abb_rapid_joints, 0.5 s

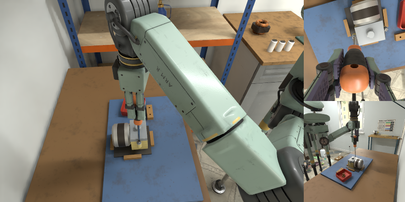R joints -39 112 62 93 65 114 138, 668 -95 253, 1 0 -100, -38 -92 -1, 31. Torso joints 619. Camera 710 239 632, -16 -67 -73, -97 23 0
MoveAbsJ [-39.0,112.0,62.5,92.8,64.8,114.3,138.0], vmax, fine, tool0;
g_MoveTo 31.1;
Set_torso [618.6];

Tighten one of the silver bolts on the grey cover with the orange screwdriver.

MoveAbsJ [-41.6,119.8,68.3,91.0,58.0,108.3,94.0], vmax, fine, tool0;
g_MoveTo 20.0;
Set_torso [617.6];
